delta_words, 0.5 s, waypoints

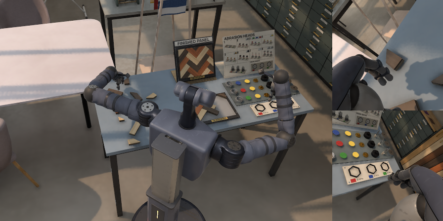R 637 1170 1288, 0 100 0, 52 0 85, 96, tips 15 -12 123, 21 106 124, 4 106 125, -13 107 122, -28 104 102. L -243 1470 1647, 1 100 0, -18 0 -98, 47, tips 15 -16 125, 24 -78 125, 7 -78 125, -10 -40 66, -22 -39 59. Base. Camera 1530, 3 72 69, 100 -5 0

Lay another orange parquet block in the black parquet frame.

R down 1t500500500 L left 120 down 10 away 35 ccw 3 open 1t500500500i500500500r500500500l500500499 B500500500
